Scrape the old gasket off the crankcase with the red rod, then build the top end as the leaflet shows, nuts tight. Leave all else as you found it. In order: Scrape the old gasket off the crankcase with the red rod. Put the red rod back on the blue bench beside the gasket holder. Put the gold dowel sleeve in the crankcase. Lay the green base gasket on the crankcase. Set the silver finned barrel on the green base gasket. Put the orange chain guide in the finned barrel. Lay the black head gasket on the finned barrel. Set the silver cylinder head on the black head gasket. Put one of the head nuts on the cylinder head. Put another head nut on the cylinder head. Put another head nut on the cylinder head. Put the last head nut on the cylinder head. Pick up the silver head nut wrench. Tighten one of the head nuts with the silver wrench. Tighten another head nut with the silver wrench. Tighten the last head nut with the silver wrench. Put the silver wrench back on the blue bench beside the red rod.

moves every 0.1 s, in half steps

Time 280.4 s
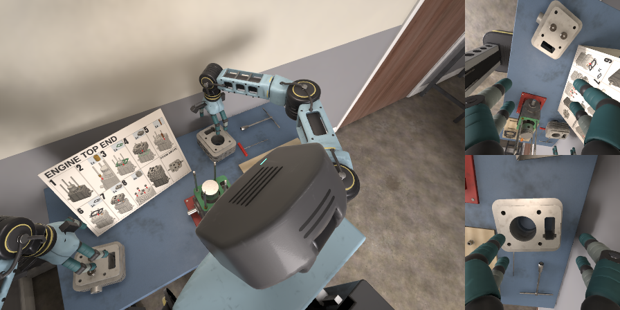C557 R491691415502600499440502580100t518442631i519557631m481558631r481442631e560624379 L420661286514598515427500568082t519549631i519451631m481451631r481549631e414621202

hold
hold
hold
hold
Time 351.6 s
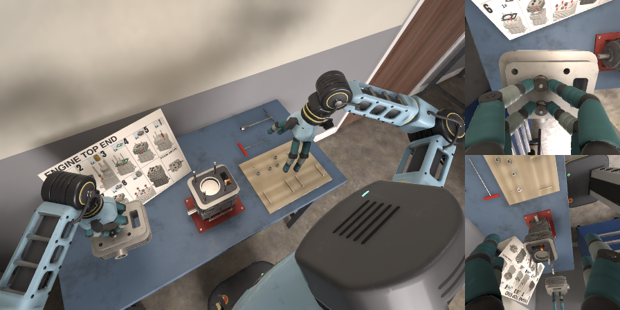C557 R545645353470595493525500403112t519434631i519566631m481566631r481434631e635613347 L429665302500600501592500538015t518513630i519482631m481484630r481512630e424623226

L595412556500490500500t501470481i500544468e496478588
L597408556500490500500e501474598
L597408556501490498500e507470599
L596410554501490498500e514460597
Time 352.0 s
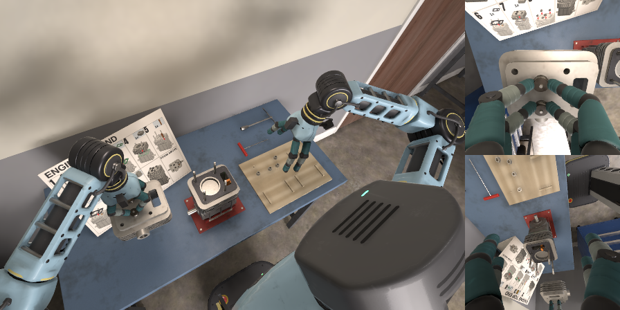C557 R545645353470595493525500403112t519434631i519566631m481566631r481434631e635613347 L444651312500600501590500544015t518513630i519482631m481484630r481512630e424619241

L596416552501490498500e521438586
L598432552500492500500e528436584
L603450556500494500500e536440586
L607472559e539458587
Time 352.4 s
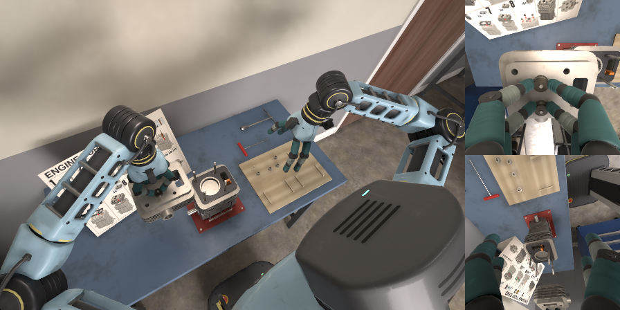C557 R545645353470595493525500403112t519434631i519566631m481566631r481434631e635613347 L460642322500600500588500548015t518513630i519482631m481484630r481512630e427610255

L609486559
L609492559
L610492560
L609494559
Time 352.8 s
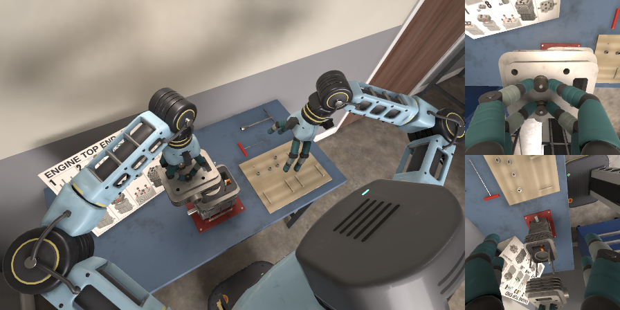C557 R545645353470595493525500403112t519434631i519566631m481566631r481434631e635613347 L478642332499600500588501548015t519513630i519482631m481484630r481512630e436606270

L601498555
L576510542
L549520525
L522518510
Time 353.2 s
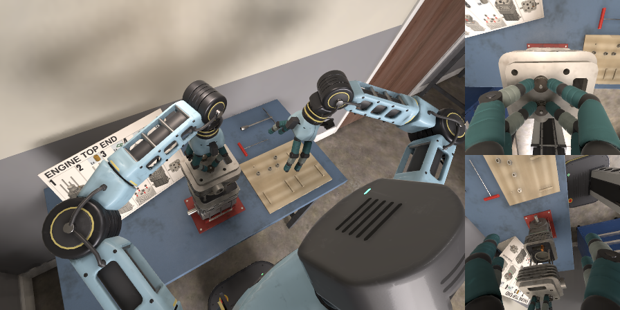C557 R546645353470595493525500403112t519434631i519566631m481566631r481434631e635613347 L490645340499600500588501548014t519513630i519482630m481485630r481512630e444605281

Lt500470482
hold
hold
L501492496
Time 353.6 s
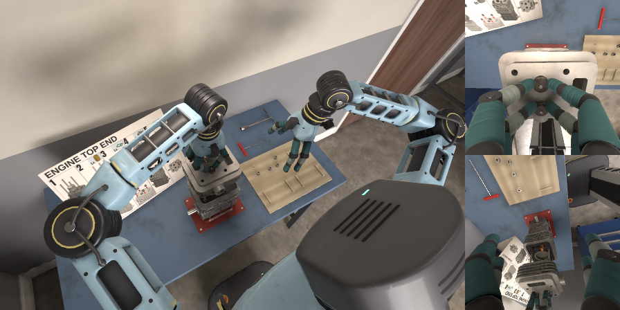C557 R545645353470595493525500403112t519434631i519566631m481566631r481434631e635613347 L490646340500600500588500548014t519513630i519482630m481485630r481512630e445606282

hold
L501494496501502496500
L501500496504504493500
L501502496504504491500
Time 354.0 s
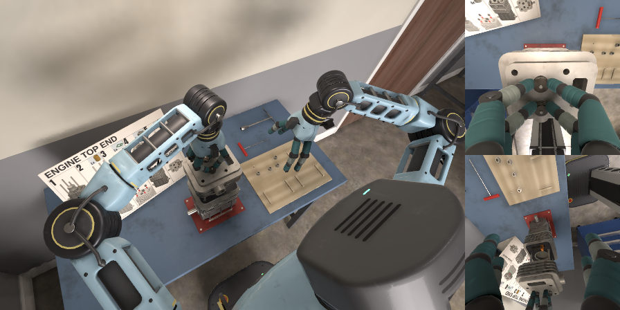C557 R546645353470595493525500403112t519434631i519566631m481566631r481434631e635613347 L491647340502600501588498547014t519513630i519482630m481485630r481512630e444607282

hold
Lt499471483i500544467r500459467
hold
hold
hold
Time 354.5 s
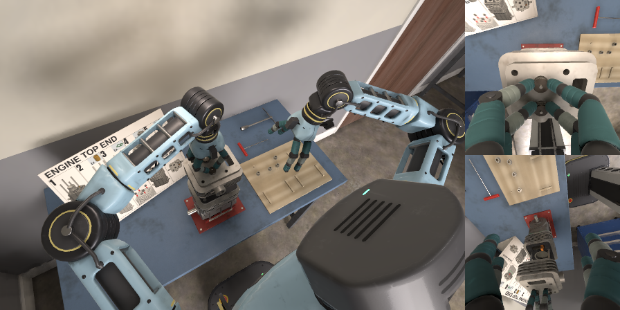C557 R546645353470595493525500403112t519434631i519566631m481566631r481434631e635613347 L491648340504600502589496546014t519513630i519483630m481485630r481512630e443608281

hold
L500490494
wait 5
L501492496498500499500
hold
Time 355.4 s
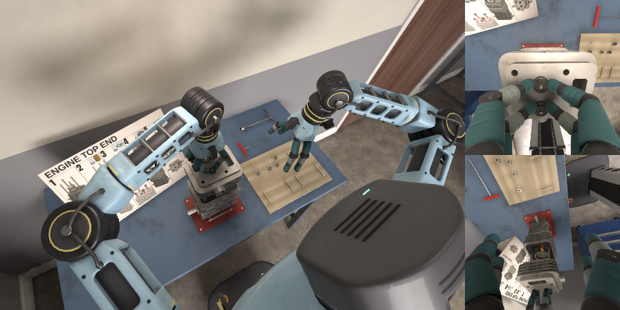C557 R545645353470595493525500403112t519434631i519566631m481566631r481434631e635613347 L491648340504600502589496546014t519513630i519483630m481485630r481512630e443608281

L502494494
L502496494
L502498494
L499498496
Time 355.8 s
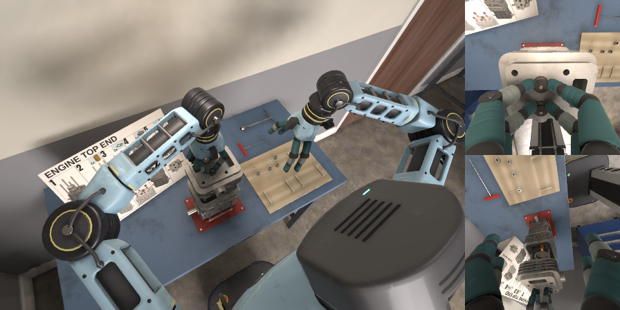C557 R545645353470595493525500403112t519434631i519566631m481566631r481434631e635613347 L491648340504600501589496546014t519513630i519483630m481485630r481512630e443608281

L499500496
L499504496
L499508496
L499492496
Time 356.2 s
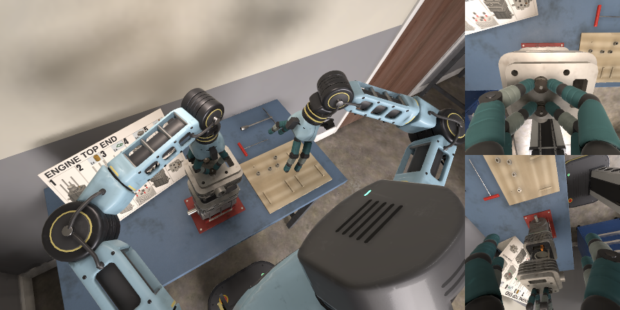C557 R546645353470595493525500403112t519434631i519566631m481566631r481434631e635613347 L491648340504600502589496546014t519513630i519483630m481485630r481512630e443608281

hold
hold
hold
hold
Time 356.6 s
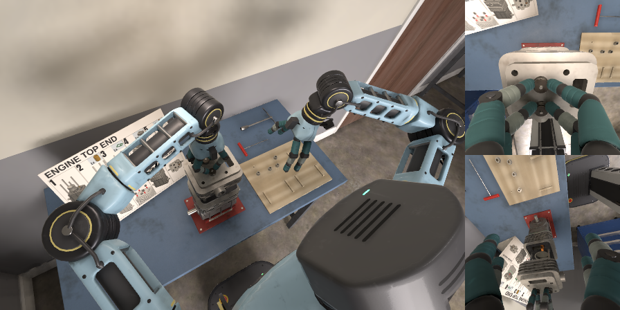C557 R545645353470595493525500403112t519434631i519566631m481566631r481434631e635613347 L491649340504600501589496546014t519513630i519483630m481485630r481512630e443608281

hold
L502488494
L501486496
hold
L499488498
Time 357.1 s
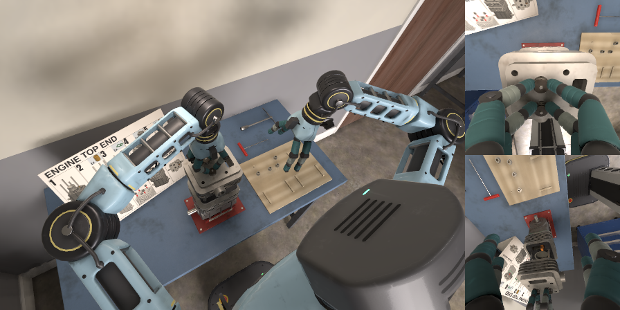C557 R546645353470595493525500403112t519434631i519566631m481566631r481434631e635613347 L491648340504600501589496546014t519513630i519483630m481485630r481512630e443608281

hold
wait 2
L501490496
Lt500471484m500542468
hold
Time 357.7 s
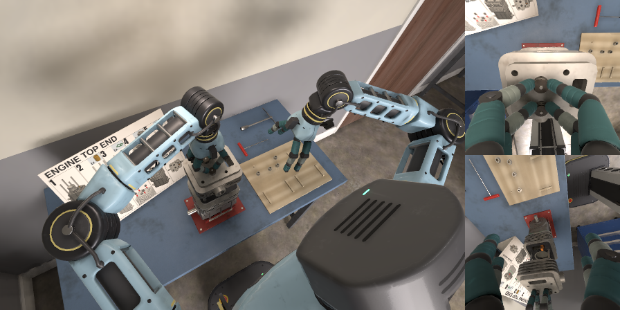C557 R545645353470595493525500403112t519434631i519566631m481566631r481434631e635613347 L491648340504600501589496546014t519513630i519483630m481485630r481512630e443608281

hold
L501490496501498498500
L502490499
hold
L501490496500498500500
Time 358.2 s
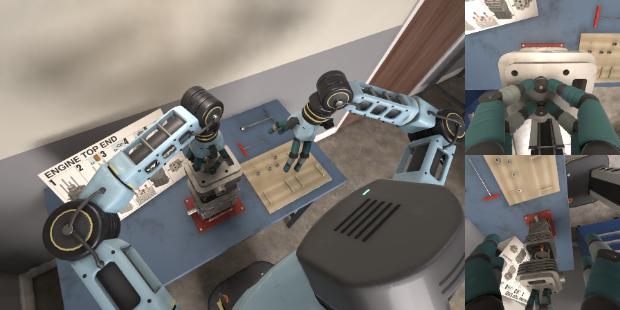C557 R545645353470595493525500403112t519434631i519566631m481566631r481434631e635613347 L491648340504600501588496547014t519513630i519483630m481485630r481512630e443608281

L502492494
L502492494
hold
hold
L501492496
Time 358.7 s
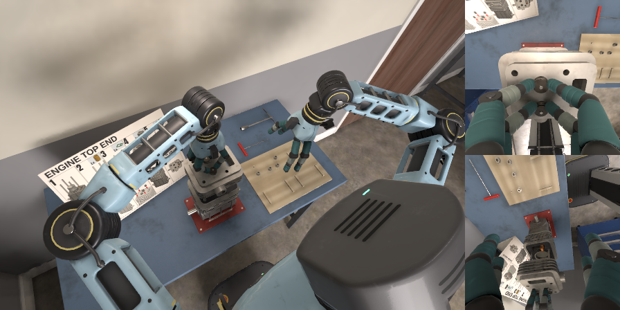C557 R545645353470595493525500403112t519434631i519566631m481566631r481434631e635613347 L491648340504600501588496548014t519513630i519483630m481485630r481512630e443608281

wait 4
L499492498
hold
L501494498
L501494498
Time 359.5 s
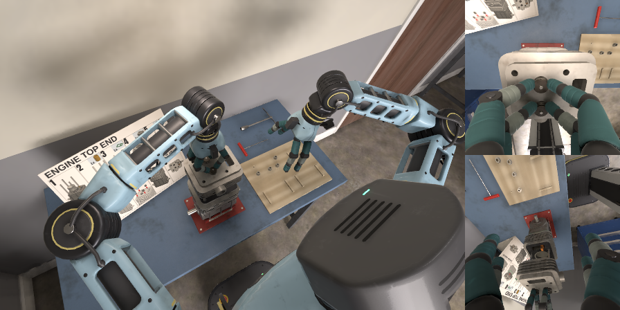C557 R545645353470595493525500403112t519434631i519566631m481566631r481434631e635613347 L491648341504600501588496548014t519513630i519483630m481485630r481512630e444608282

L501496496
L501498496
L501500496
L501502498
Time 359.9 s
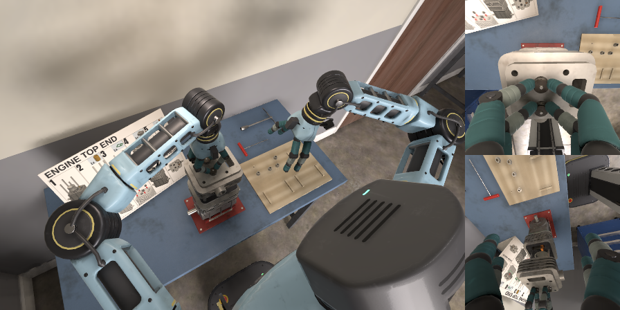C557 R545645353470595493525500403112t519434631i519566631m481566631r481434631e635613347 L491649341504600501588496547014t519513631i519483630m481485630r481512630e444608282

L499502496
L500502494
L502500494502500499500
hold
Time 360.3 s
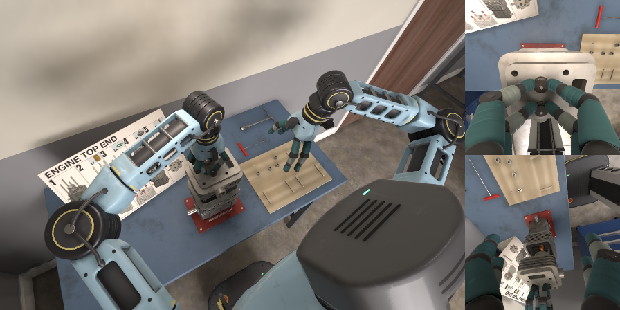C557 R545645353470595493525500403112t519434631i519566631m481566631r481434631e635613347 L491651341504600502588496548014t519513631i519483630m481485630r481512630e443609281

hold
hold
L501508496
L503526497
L503542495
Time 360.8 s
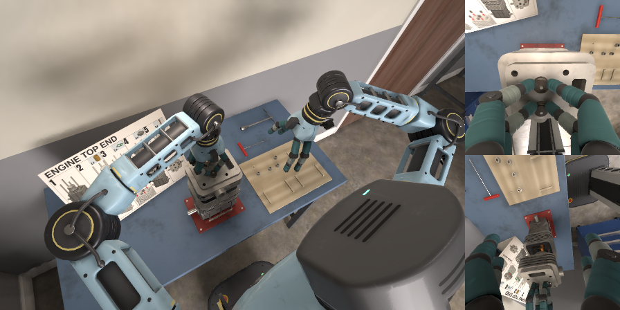C557 R545645353470595493525500403112t519434631i519566631m481566631r481434631e635613347 L491653340504600502588496547014t519513631i519483630m481485630r481512630e443610281

L503544495
L501536496
L501528496
L503520497
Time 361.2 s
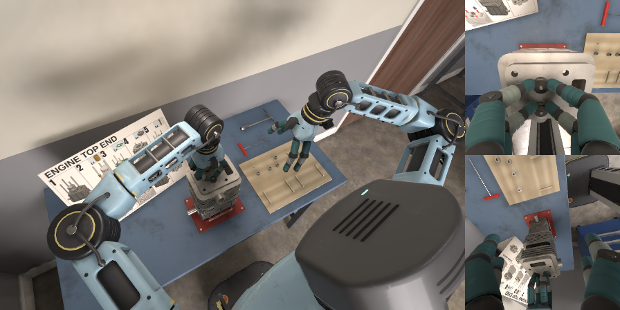C557 R545645353470595493525500403112t519434631i519566631m481566631r481434631e635613347 L491661341504600503588496548011t519511630i519484630m481488629r481508629e442614281

L506516491t500471481i500542470m500538471r500464471
L516514479t499479486i500533475m500534474r500470475
hold
Lt499505505i500491505m500497504r500506506
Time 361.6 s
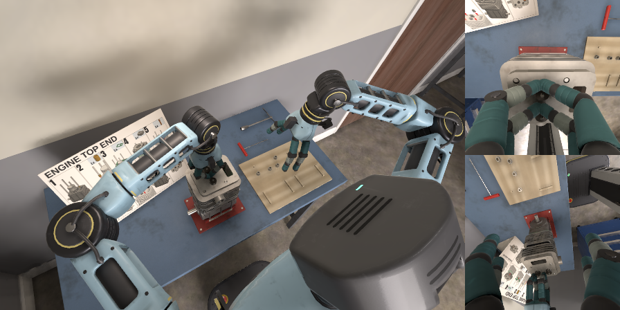C557 R545645353470595493525500403112t519434631i519566631m481566631r481434631e636613347 L489663342504600503588495548000t520502626i519493627m481493628r481502626e441615281

Lm500498503
L515502481t498503504m500499503r500504505
Lt497502503m500503501r500499502
L503488495500500500500t497502502m500504500
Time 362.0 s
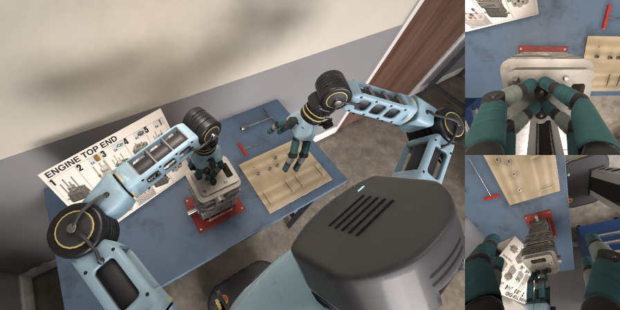C557 R545645353470595493525500403112t519434631i519566631m481566631r481434631e636613347 L490664342504600503588495548001t522502630i519484631m481491631r481507631e441615281

Lt497501501i500502499m500502499r500497499
Lt496489494i500522490m500520489r500479488
Lt498477484i500538476m500536474r500464472
Lt499472478i500542467m500542463r500460462
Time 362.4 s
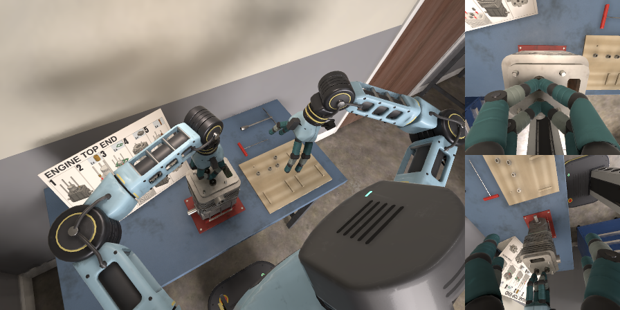C557 R546645352470595493525501403112t519434631i519566631m481566631r481434631e635613347 L491662341504600503588495548000t519501630i519490629m481494630r481503630e442614281

Lt500474480i500539469m500540465
Lt500475481
L499492498t500477482r500462464
Lt500478483
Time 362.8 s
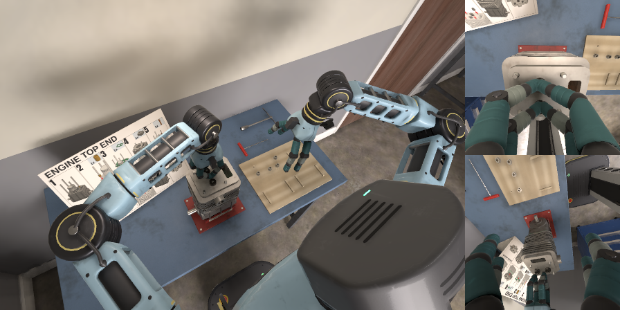C557 R545645353470595493525500403112t519434631i519566631m481566631r481434631e635613347 L490662342504600502588495548000t519497627i519491629m481495630r481502629e442614281

hold
hold
Li500539468
Lm500540464
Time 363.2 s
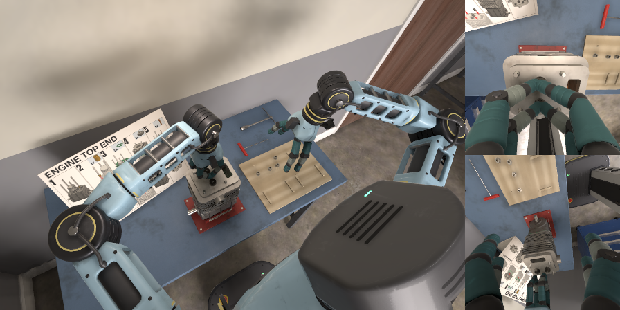C557 R546645353470595493525500403112t519434631i519566631m481566631r481434631e635613347 L490661342504600503588495548000t519497627i519490630m481494630r481502630e442614281

L501506498t500480485i500538470m500538467r500464467
Lt500495495i500524485m500523484r500480485
Lt500517503i500499498m500496498r500508499
Lt500527504i500485501m500481501r500523501
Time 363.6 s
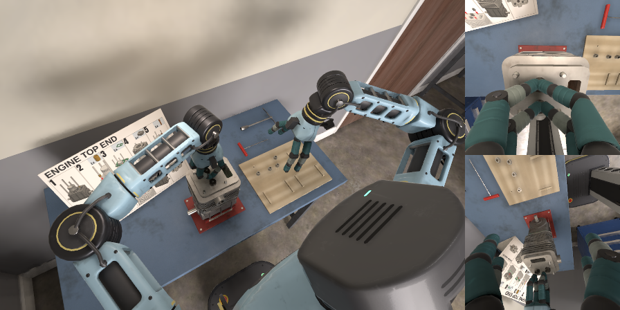C557 R546645353470595493525500403112t519434631i519566631m481566631r481434631e635613347 L490662342504600503588495548000t519502627i519490629m481493630r481504629e442614281

Lt500524504m500481501
Lt500516502i500485502
hold
hold
